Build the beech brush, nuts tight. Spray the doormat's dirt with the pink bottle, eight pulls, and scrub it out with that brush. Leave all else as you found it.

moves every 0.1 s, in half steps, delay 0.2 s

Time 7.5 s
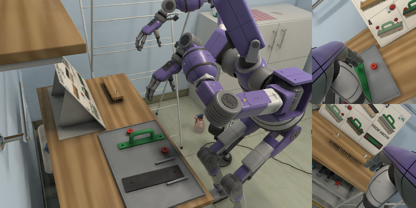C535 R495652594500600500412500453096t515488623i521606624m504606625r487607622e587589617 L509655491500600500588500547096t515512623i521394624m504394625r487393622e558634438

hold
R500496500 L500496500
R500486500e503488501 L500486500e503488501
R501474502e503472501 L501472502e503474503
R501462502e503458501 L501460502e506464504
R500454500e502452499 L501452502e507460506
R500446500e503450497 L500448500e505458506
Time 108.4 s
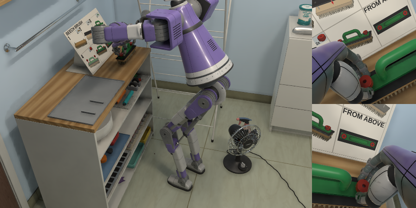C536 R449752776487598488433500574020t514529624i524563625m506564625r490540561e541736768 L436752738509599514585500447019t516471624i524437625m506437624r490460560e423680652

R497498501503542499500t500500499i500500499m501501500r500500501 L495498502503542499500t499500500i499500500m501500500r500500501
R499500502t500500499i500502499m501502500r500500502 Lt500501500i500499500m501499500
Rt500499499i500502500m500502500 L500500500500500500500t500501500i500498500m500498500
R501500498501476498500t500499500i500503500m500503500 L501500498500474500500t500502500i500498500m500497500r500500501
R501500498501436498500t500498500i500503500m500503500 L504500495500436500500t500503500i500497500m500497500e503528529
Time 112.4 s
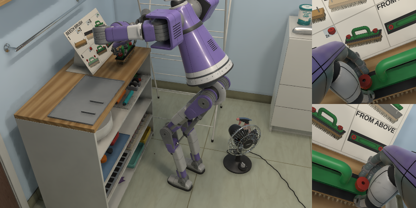C536 R449752776495599485406501535035t514522624i524572625m507572625r490540563e545730776 L436752737502598518600499492034t515477624i523428625m506428625r490460563e425684660

R490496502498420504500t501505501i500495500m500495500r500500501 L500500500498418499500t500496500i500505500m500505500r500500502
R495498502498458504500t501510501 L500500500498458499500t500491500i500510500m500510500r500500501
Rt501504500i500495500m500495500 Lt500497500i500501500m500501500
R501500498498502499500t500505500i500495500m500495500 L499500497499502502500t500493499i500502499m500501499r500500498
R503500499498526499500t500501500i500497500m500497500 L500500500499524502500t501490497i499503498m500502498r500500497
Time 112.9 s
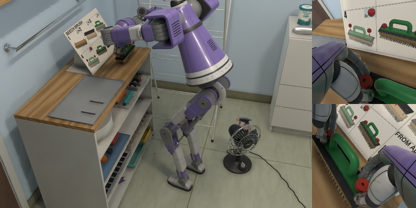C536 R448752776504599484404500472026t515528625i524568625m507568625r490540566e540721784 L436752738491599515585500553024t515473624i524433625m506433625r490460566e432693677

R507500499501564498500t500505499i499498499m500498499e535524485 L500500500500562500500t501486497i499507499m500507499r500500497e474472458
R509500500501590498500t501509497i499497499m500497498r500500497 L501500498500592500500m500506499r500500497
R506500496500600500500t502514496i499494498m499494497 L500500496500602500500t500490497i500506499r500500497e464458417
R502500496502602501500r500500497 L499500497501604498500t500489497i500508498m500506498r500500497
R500498496502602501500i499493498m500493497r500500497 L496500498501602498500t499489497r500500497e476460409
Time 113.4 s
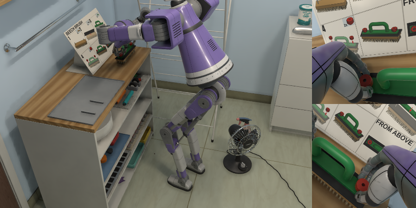C536 R449752776498598483402501520021t515530624i524566625m507566625r490540564e545725781 L436752738498599517600501508019t516468624i523433625m506434625r490460562e428688670

R497498497500602500500m500493498 L496500498500604500500r500499497
R496498498500604500500t502513496r500500497 L495500502500604500500e490458428
R496498500502580501500t501507498i499497499m500497499r500500499 L495500502501582498500t500494498i499503499m500503499
R497498501503544499500t500501500i500501500m500501500r500500502 L495500502501544498500t501500500i500499500m500499500r500501502
Rt500499500r500500502 Lt500501500r500501502
